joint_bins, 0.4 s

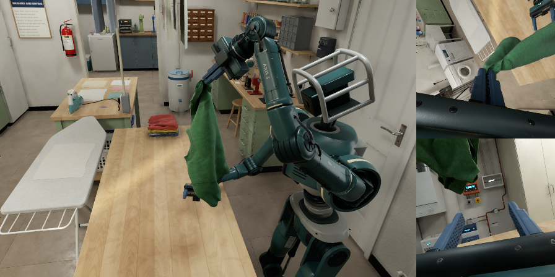R joints 18 21 -22 77 142 -65 -104, 493 -74 1046, 21 90 38, 97 -23 0, 75. L joints 125 11 -47 61 84 -105 -85, 470 26 1563, 55 -45 -70, -37 63 -69, 3. Torso joints 494. Base. Camera 622 845 1790, -17 -87 -46, -98 18 2

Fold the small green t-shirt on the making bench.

128 128 128 128 128 128 128 173 128 128 128 128 128 128 128 12 128 128 128 128
